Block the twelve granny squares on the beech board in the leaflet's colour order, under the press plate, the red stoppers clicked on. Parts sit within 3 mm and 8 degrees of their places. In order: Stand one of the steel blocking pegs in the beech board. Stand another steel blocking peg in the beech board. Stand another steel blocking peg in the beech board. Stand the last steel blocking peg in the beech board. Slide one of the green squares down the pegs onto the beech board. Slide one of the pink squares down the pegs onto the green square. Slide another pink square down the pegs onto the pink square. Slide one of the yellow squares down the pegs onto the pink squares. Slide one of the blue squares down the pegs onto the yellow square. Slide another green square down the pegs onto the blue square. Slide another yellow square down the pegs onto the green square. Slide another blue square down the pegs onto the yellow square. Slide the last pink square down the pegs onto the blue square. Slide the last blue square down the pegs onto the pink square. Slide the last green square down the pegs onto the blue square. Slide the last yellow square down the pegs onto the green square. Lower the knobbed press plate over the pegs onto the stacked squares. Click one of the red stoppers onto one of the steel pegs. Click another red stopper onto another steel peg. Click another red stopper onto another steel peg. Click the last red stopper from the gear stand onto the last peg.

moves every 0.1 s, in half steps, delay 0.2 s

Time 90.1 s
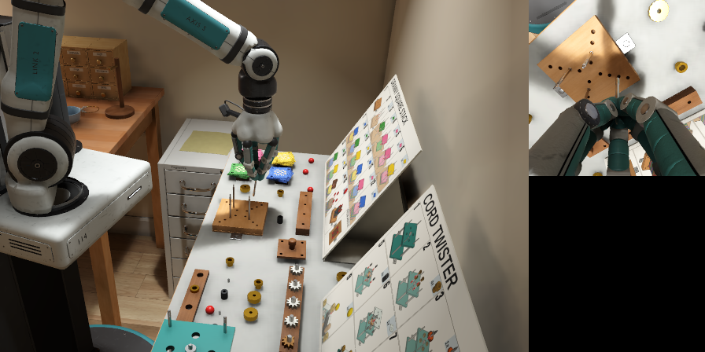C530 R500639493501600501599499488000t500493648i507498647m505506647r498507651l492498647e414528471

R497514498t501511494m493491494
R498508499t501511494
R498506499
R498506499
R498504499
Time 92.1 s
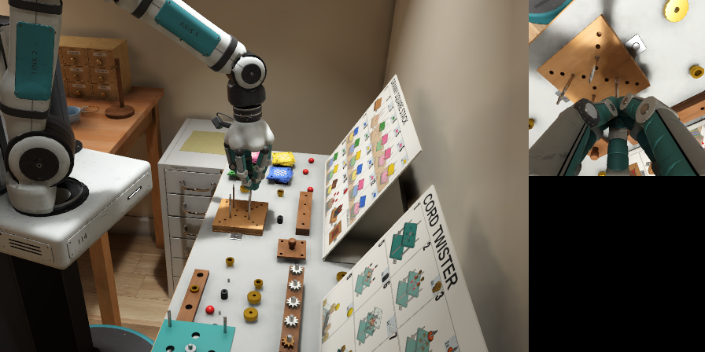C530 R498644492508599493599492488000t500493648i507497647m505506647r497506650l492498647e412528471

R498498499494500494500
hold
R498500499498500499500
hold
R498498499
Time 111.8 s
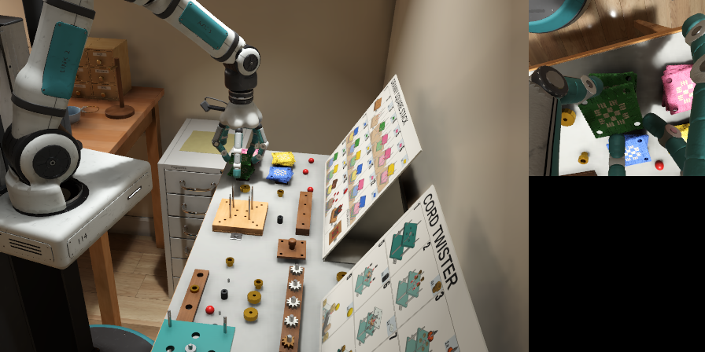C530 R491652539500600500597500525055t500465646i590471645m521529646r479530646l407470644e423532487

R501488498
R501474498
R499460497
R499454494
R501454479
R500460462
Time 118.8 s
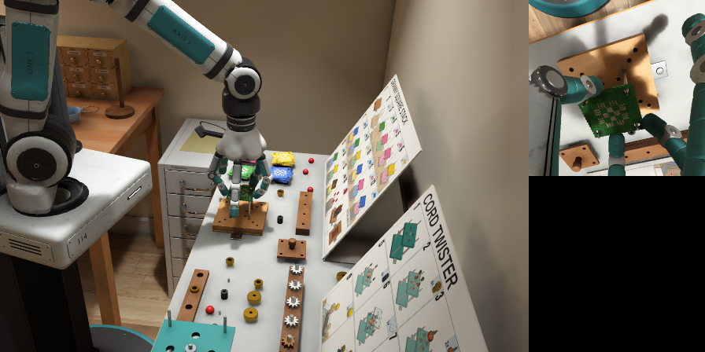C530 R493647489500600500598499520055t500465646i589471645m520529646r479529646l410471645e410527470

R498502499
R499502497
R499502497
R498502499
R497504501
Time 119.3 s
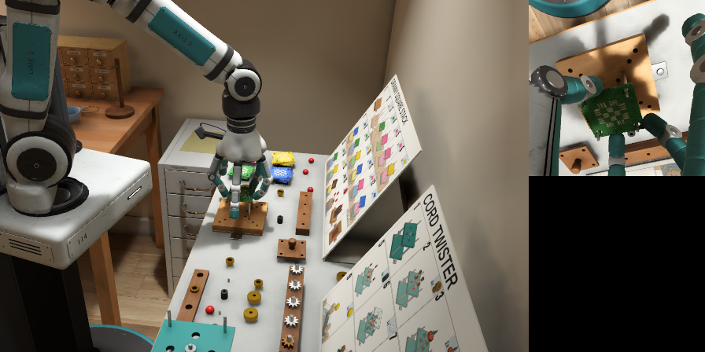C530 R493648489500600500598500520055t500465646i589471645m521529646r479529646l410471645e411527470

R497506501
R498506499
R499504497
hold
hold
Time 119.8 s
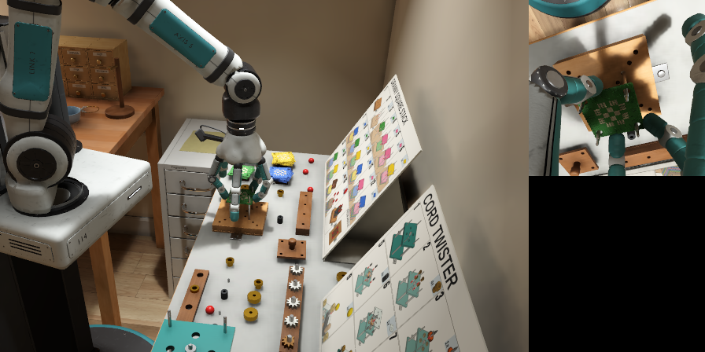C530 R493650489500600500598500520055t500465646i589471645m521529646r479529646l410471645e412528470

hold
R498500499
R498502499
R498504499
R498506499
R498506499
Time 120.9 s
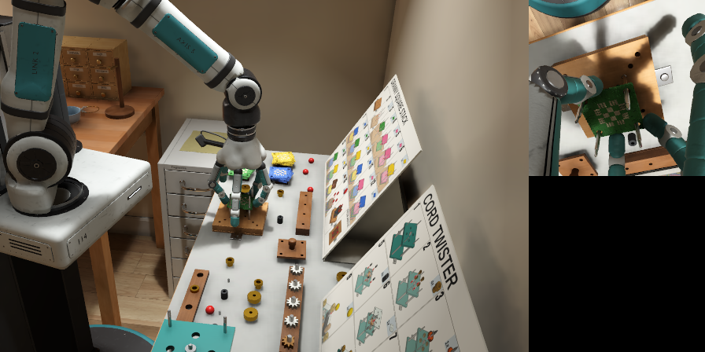C530 R493653489500600500598499520055t500465646i589471645m521529646r479529646l410471645e414528471

R498508499
R499508497
R501508498
R498508499
R498506499
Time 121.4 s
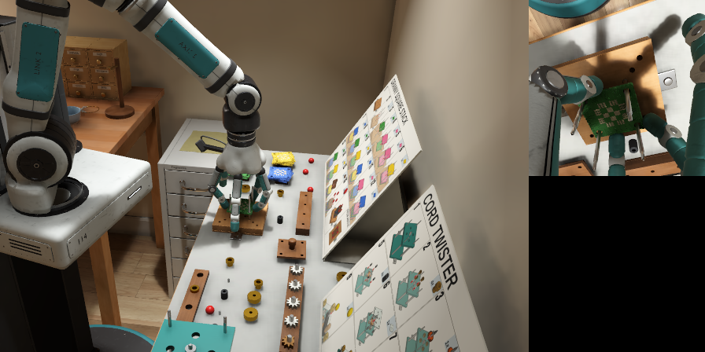C530 R493656489500600500598500520055t500465646i589471645m521529646r479529646l410471645e416528471

R498506499
R498506499
R498504499
R498502499
hold
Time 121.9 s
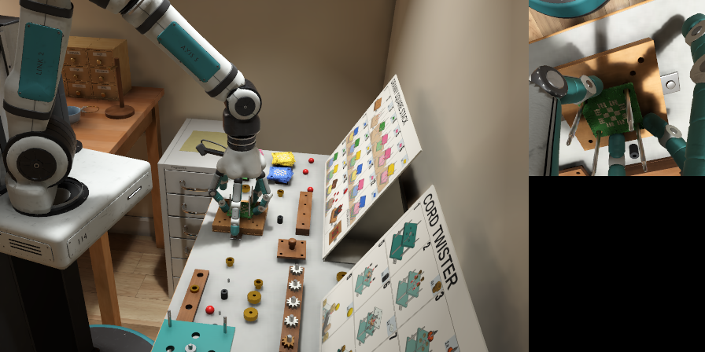C530 R493658489500600500598500520055t500465646i589471645m521529646r479529646l410471645e417529471

hold
Rt500505499m498499500r504493498
Rt500502499m499500500r502497499
Rt500499500m500501500r500501500
hold
Rt500499500m501501500r499501500
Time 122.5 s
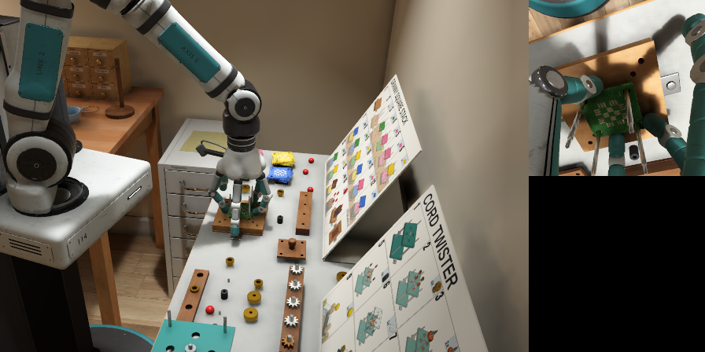C530 R493658489500600500598500520057t500464646i589471645m521530646r478530646l410471645e418529471

Rt500499500m501501500
Rt500497500i502499499m502502500r498502500l498499499
Rt500496500m503503500r498503500
Rt500496500i507498497m502503500l494498497
Rt500497500i514496492l487496492
Ri516495490m501502500r499501500l487496492
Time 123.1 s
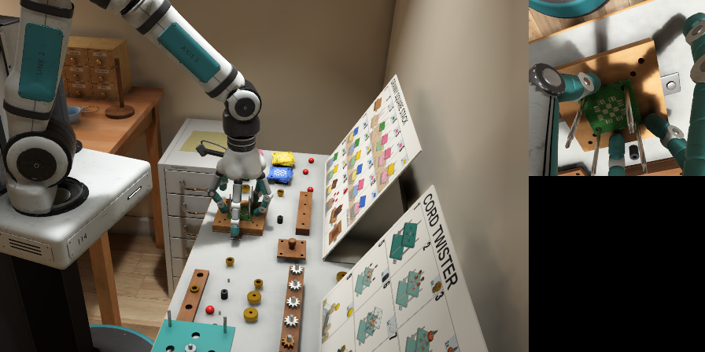C530 R493658489500600500598500520062t500461646i590471644m523531646r477532647l409471645e418529471

Rt500499500i514495490l487496491
Ri510496492l489496491
Ri506498495l491497493
Ri504499497
Rl497499497
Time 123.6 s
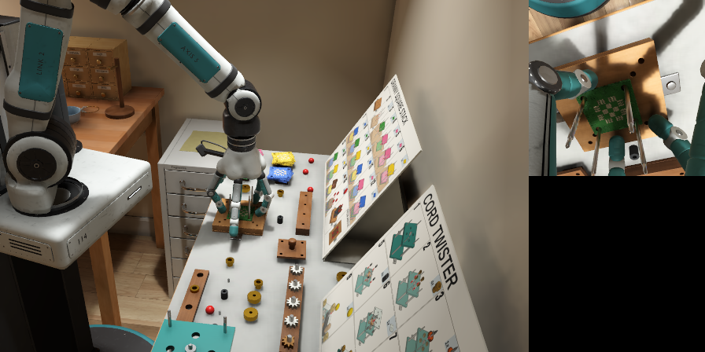C530 R493658489500600500598500520068t500458646i610464632m525534646r475534647l392465633e418529471

R497486498
R496470500
R496458500i501499499
R497450498
R497440498
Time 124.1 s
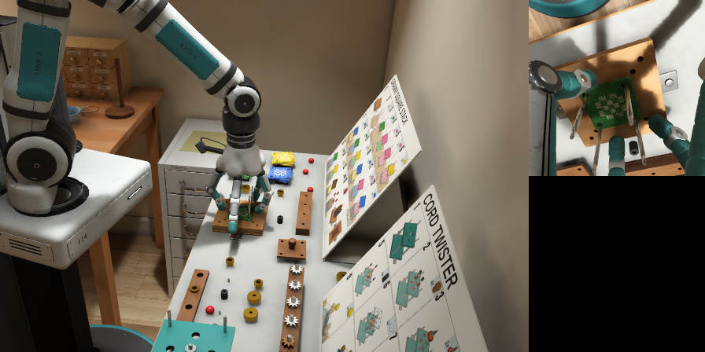C530 R493655489501600500598499520068t500458646i612464630m525534646r475534647l388464630e415528471

R497434501
R498442518
R502454539
R502476560499498502500
R505496576500496500500
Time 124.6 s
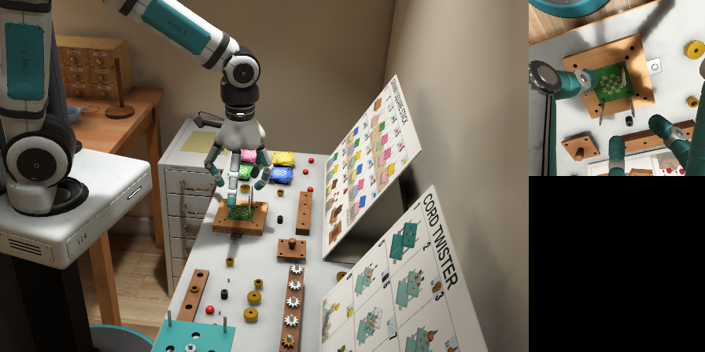C530 R493640490501600500598499520068t500458646i613463629m525534646r475534647l388464629e406527469

R505508586502496501500
R505510590502496501500
R506510593503496499500
R505510595503496499500
R503510594501496498500
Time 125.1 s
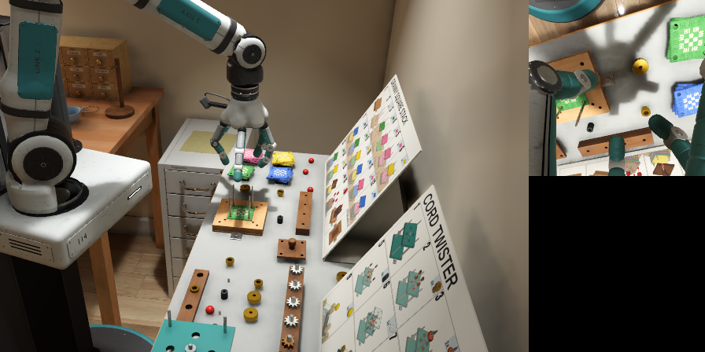C530 R494639511500600500597500523068t500458646i613463629m525534646r475534647l388464629e412528474

R500510592501496498500
R500510587502496501500
R502510584502496501500
R503510582503496499500
R501510578503496499500
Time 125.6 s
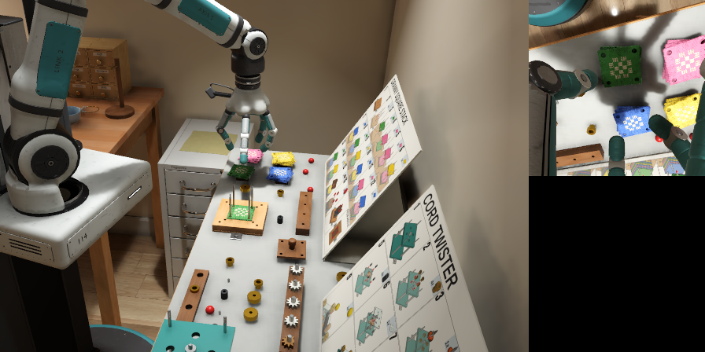C530 R495642537500600500596500527068t500458646i613463629m525534646r475534647l388464629e422531484

R501514571
R501520562
R502530542
R503542518
R501544506
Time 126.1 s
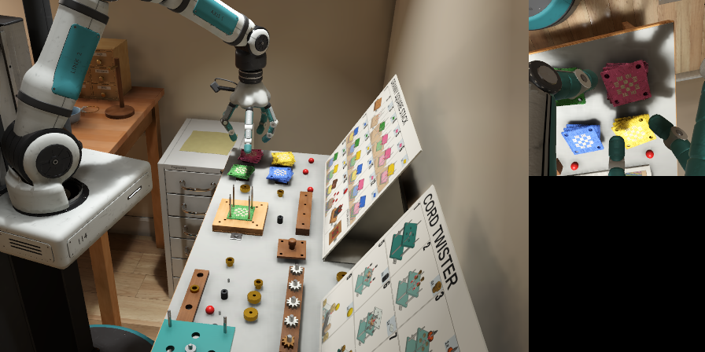C530 R496647559500600500596500529068t500458646i613463629m525534646r475534647l388464629e430538497

R499538502
R498526499
R497518498
R497510498
R498506499
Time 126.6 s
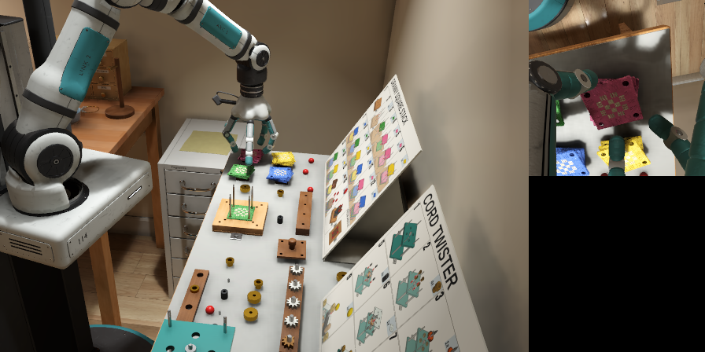C530 R497657560500600500596500529068t500458646i613463629m525534646r475534647l388464629e433541500

R498504499
R498504499
hold
hold
hold
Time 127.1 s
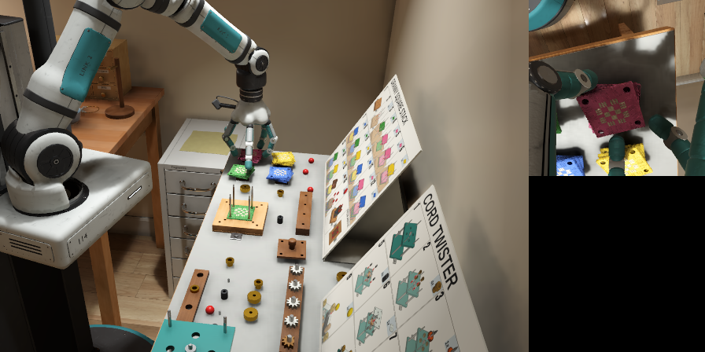C530 R496659560500600501596500529068t500458646i613463629m525534646r475534647l388464629e434541501

R501500498
R504502498t500501500m499499500r501499500
R501502498t500505500m497496500r503496500
Rt500508500m495493500r505493500
Rt500511500m494491500r507491500
Rt500503500m499499500r501499500
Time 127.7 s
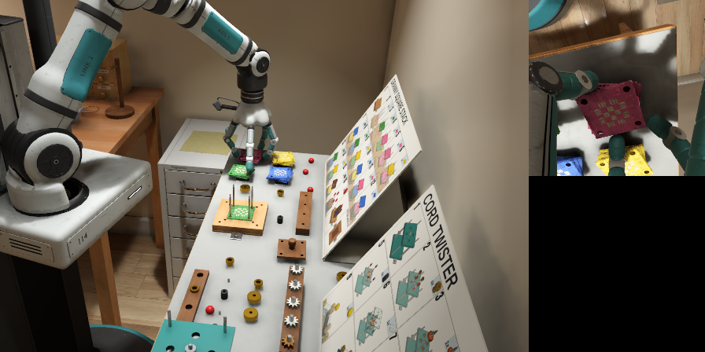C530 R497660560500600501596500529060t500462646i613463629m523531646r477531647l388464629e434542501

Rt500503499i499501501m499498499r502498499l502500502
Rt500505497i495502505m497497498r503495497l505501504
Ri493503506l506502505
Rt500507498i494502505m496495499r504493498l506502505
Rt500507498i494502505l506502505
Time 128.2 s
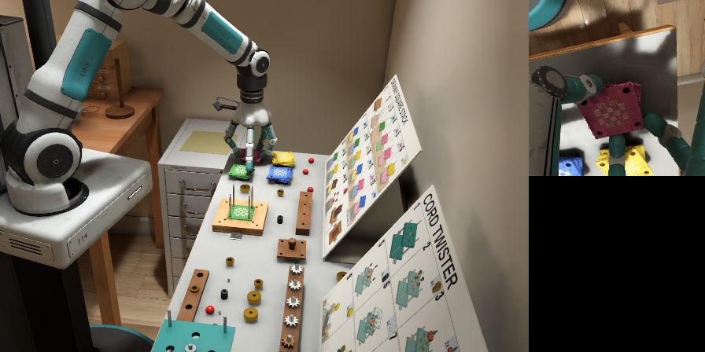C530 R497660560500600501596500529055t500465646i609465633m521529646r479529646l391465632e434542501

Ri494502505m497496499l506502505
Ri494502505r505494498l506502504
Ri494502504l506502504
Ri497501502l506502504
R498496499l507502504
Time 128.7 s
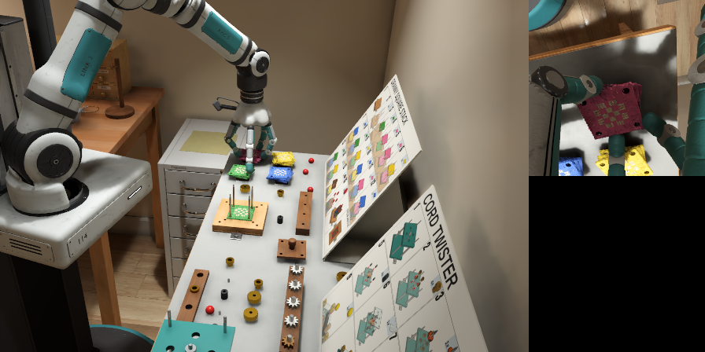C530 R497660560500600501596500529054t500465646i602467639m520528647r479529647l399467638e434542501

R498492499i498501501r504493498l507502504
R498488499m496497498l506502503
R498484499i497501502l505502503
R498482499i497501502
R498478499
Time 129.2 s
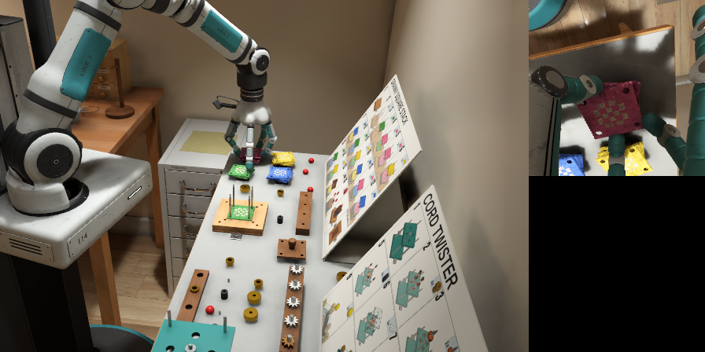C530 R497658560500600501596500529054t500465646i597469642m520528646r478529647l408470644e434541500

R500470500
R500462500
R498454496
R497450489
R497454467
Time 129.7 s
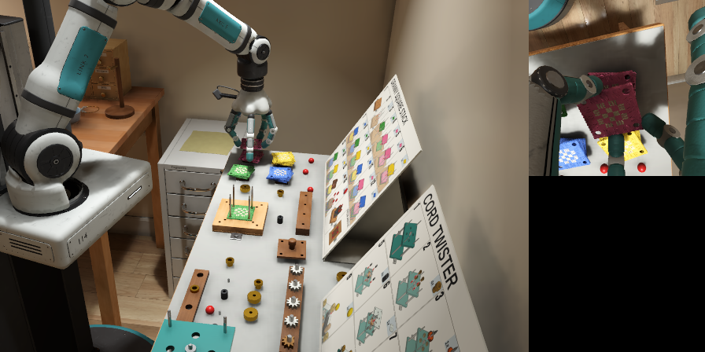C530 R497651561500600501596500529054t500465646i595470643m520528646r478529647l410471645e432540499

R496464446
R495476429500504500500
R493486420
R494490416498504499500
R493492413497504501500
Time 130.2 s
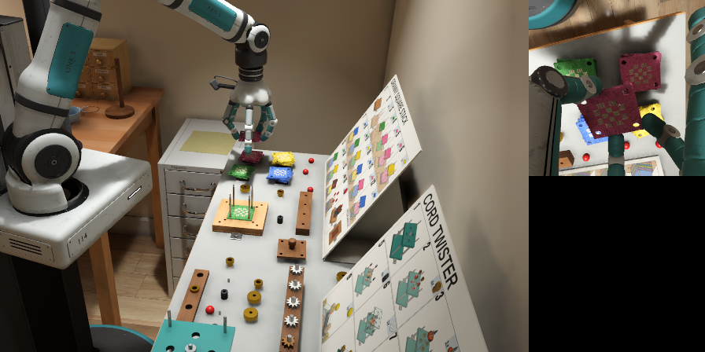C530 R496641546500600501596499528054t500465646i595470643m520528646r478529647l411471645e424533488

R494492411499504502500
R495492410500504500500
R495492410498504499500
R494492411498504499500m498497499r505493497
R492494415499506502500
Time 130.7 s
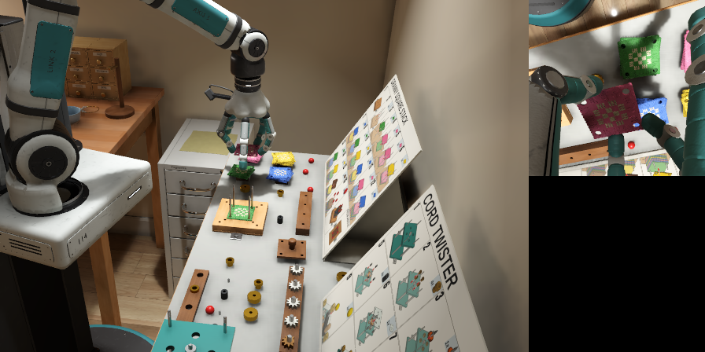C530 R495639522500600501597499524054t500465646i595470643m520528646r478529647l411471645e416529477

R491496416
R493498420498502499500
R496498427
R497502437
R497508444
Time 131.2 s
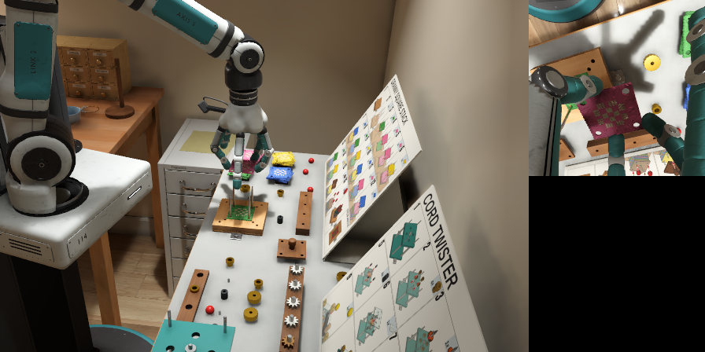C530 R493639500501600501598499521054t500465646i595470643m520528646r478529647l411471645e408527470

R496510453
R497508463
R499506478
R498506492
R497506498
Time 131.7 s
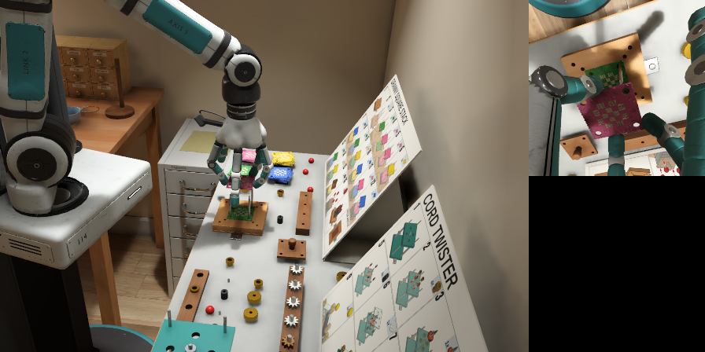C530 R493641489501600501598499521054t500465646i595470643m520528646r478529647l411471645e407527469

hold
R498500499
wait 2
R498500499
hold
R498502499
R498504499
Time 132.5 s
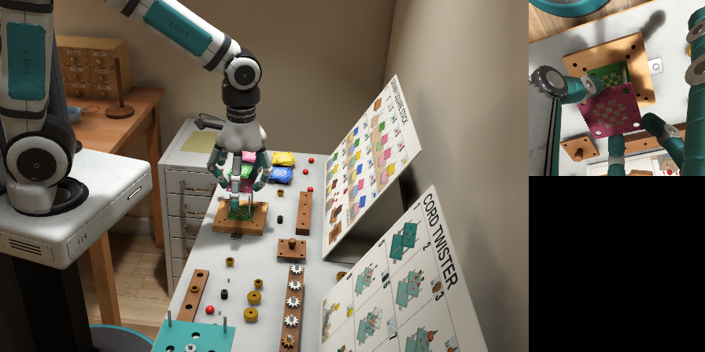C530 R493642489501600500598499521054t500465646i595470643m520528646r478529647l411471645e408527469

R498506499
R498506499
R498504499
R498502499m498498500r506493497
R499502497
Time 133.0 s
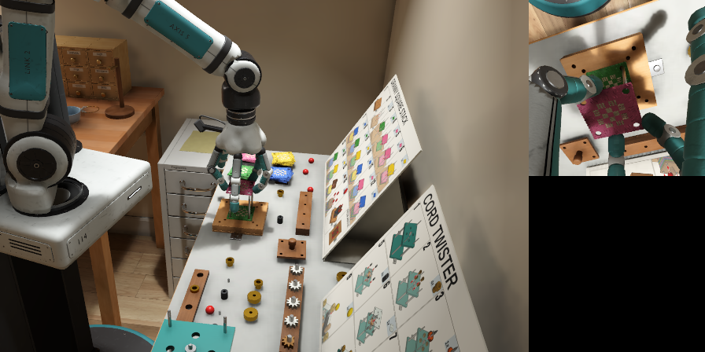C530 R493644489501600500598499521054t500465646i595470643m520528646r478529647l411471645e408527469

R498504499
R498504499
R498504499
hold
R498502499
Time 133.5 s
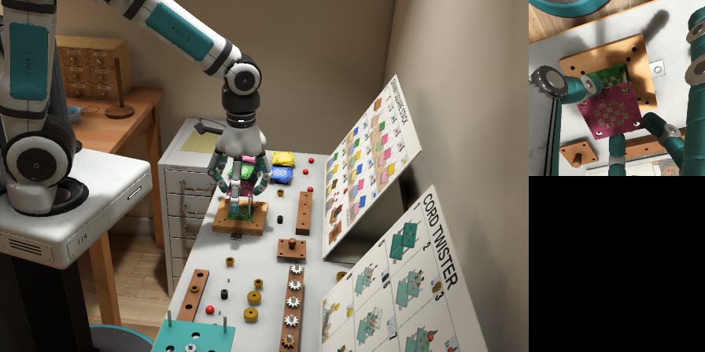C530 R493645489500600500598499521054t500465646i595470643m521528647r479529647l411471645e409527470

R498504499
R499504497
R499504497
hold
R498502499
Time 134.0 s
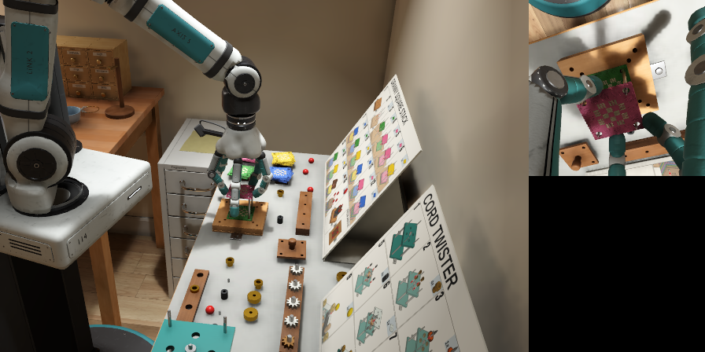C530 R493647489501600500598499521054t500465646i595470643m521528647r479529647l411471645e410527470

R498502499
R498504499
R498504499
R498504499
R498506499r504492497
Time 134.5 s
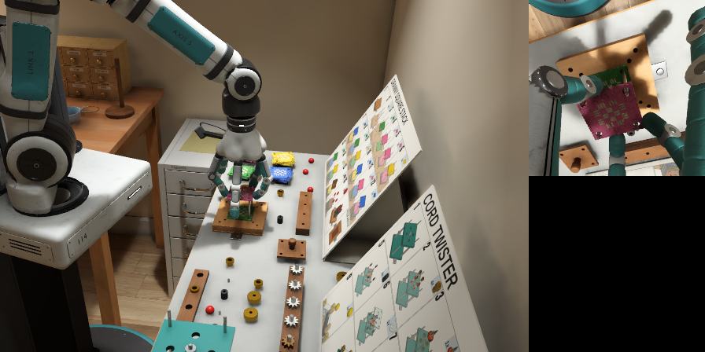C530 R493648489501600500598499521054t500465646i595470643m521528647r479529647l411471645e411527470

R498510499
R498510499
R498510499
R498508499
R498508499
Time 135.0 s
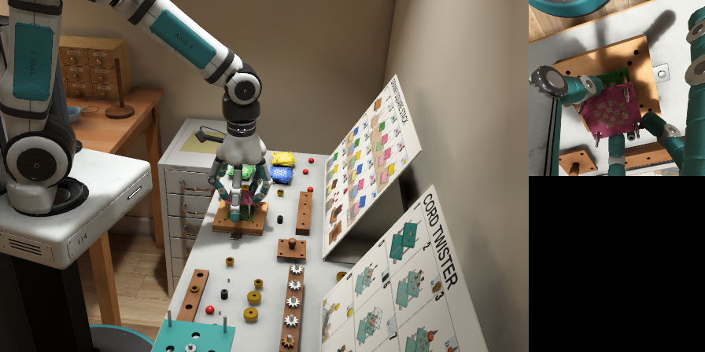C530 R493650489501600500598499521054t500465646i595470643m521528647r479529647l411471645e413528470

R498510499
R498510499
R498508499
R497508498
R498508499
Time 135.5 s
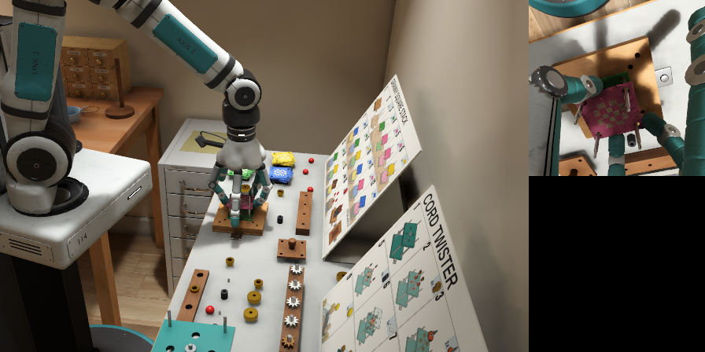C530 R493653489501600500598499521054t500465646i595470643m521528647r479529647l411471645e414528471

R498508499
R498508499
R498510499
R498510499
R498508499
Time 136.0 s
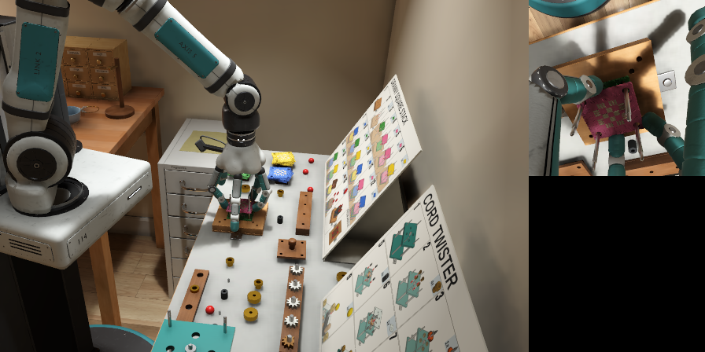C530 R493656489500600500598499521054t500465646i595470643m521528647r479529647l411471645e416528471

R498506499
hold
hold
hold
Rt500503499m498499499r502496499
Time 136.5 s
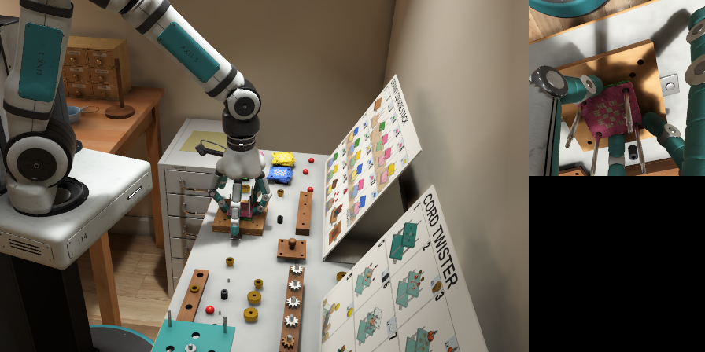C530 R493658489501600500598499521054t500465646i595470643m521528647r479529647l411471645e417529471

Rt500501500m500499500r500499500
Rt500499500m500501500r500501500
Rm501501500r500501500
Rt500499500r500501500
Rt500499500m501502500r499501500
Rt500495500i501500499m503504500r497504500l498499499
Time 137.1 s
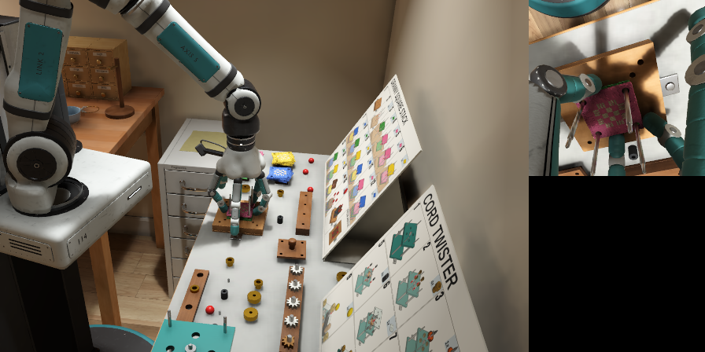C530 R493658489501600500598499521057t500463647i595470643m521529647r478530647l411471645e417529471

Rt500494500i509497494m504505500l488496493
Rt500496500i511496493l484495490
Ri511496492l484495489
Ri508497494l488496491
Rl491497493
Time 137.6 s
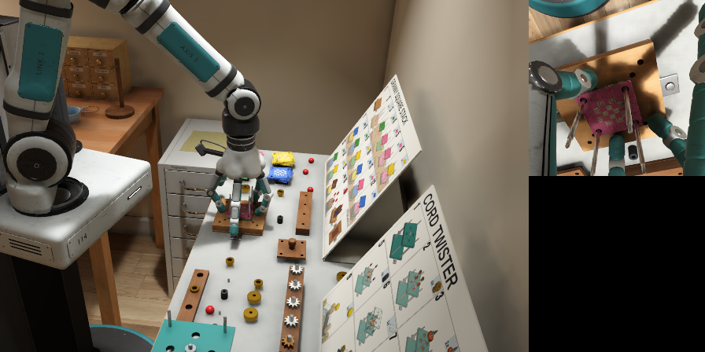C530 R493658489501600500598499521068t500458647i604466637m525534647r475534647l397467637e417529471

Ri505498495l494498495
hold
Ri504499497
Rl498499498
hold
R498492499i504499497l498499498
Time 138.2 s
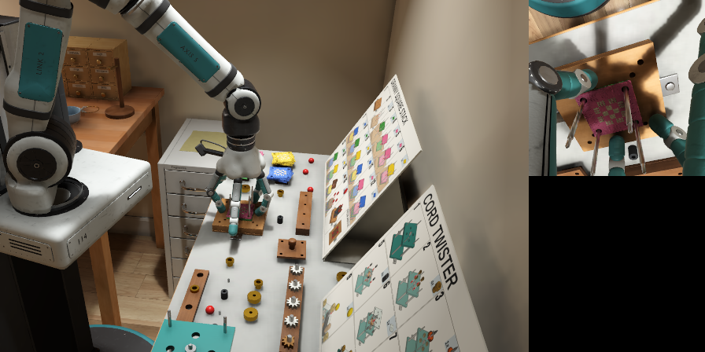C530 R493658489501600500598499521069t500458647i607465634m525534647r475534647l389464631e417529471

R498478499i504499496
R498464499
R498454496i503499497
R499446497
R499440497
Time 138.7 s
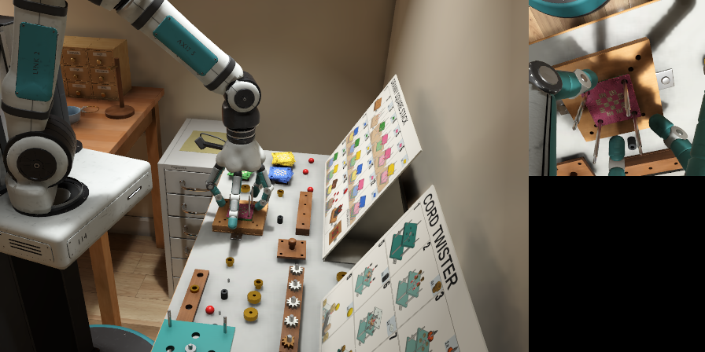C530 R493651489501600500598499521069t500458647i612464630m525534647r475534647l387463629e413528470

R499440506
R500440519
R501458540
R502486565
R504508580
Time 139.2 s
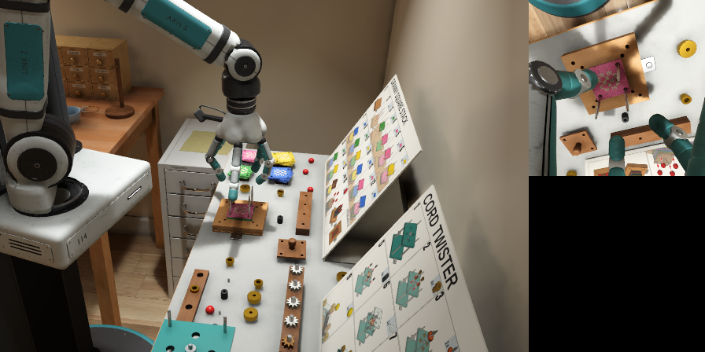C530 R493637492501600500598499521069t500458647i613464629m525534647r475534647l387463629e406527469

R505514583502502501500
R505512583502504501500
R504508585
R503508586501502498500
R503510586501504498500
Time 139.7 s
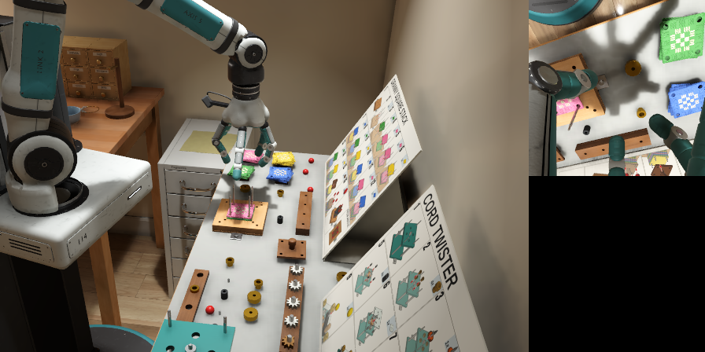C530 R495639514500600500598500519069t500458647i613464629m525534647r475534647l387463629e413528474

R503510586
R504510585502502501500
R504510580
R504508578503502499500
R505506576
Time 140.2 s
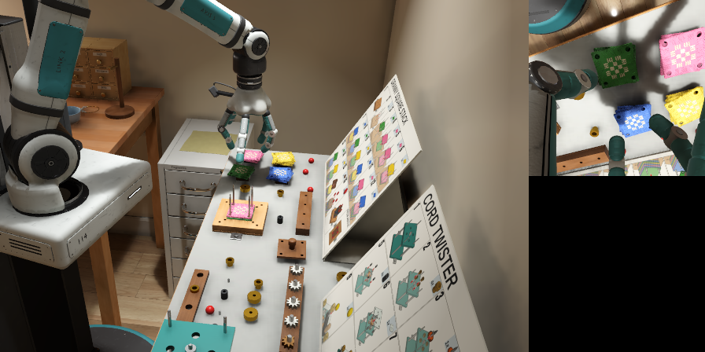C530 R496642538500600499599500517069t500458647i613464629m525534647r475534647l387463629e422531484

R504508573503502499500
R503516563
R500526549
R499536532
R499542513
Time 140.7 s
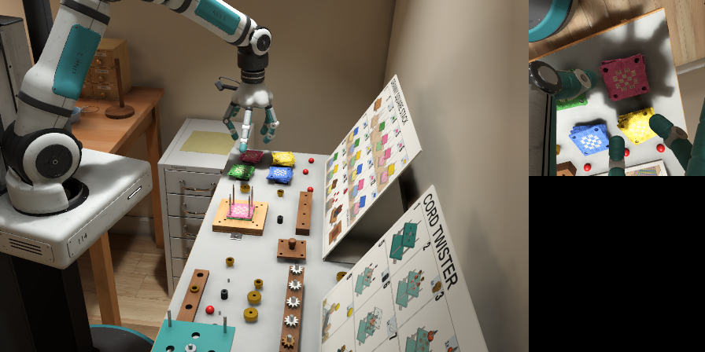C530 R497647558500600500599500515069t500458647i613464629m525534647r475534647l387463629e430538496

R498542503
R498536499
R498528499
R498520499500502500500
R498514499
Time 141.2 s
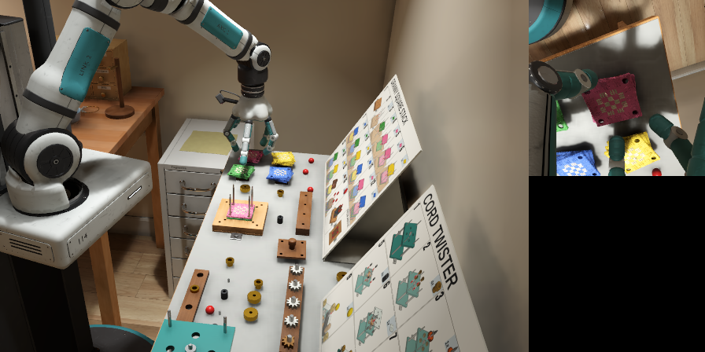C530 R497658561500600501599500515069t500458647i613464629m525534647r475534647l387463629e434541500

R498510499
R498506499
R498502499
R498500499
hold
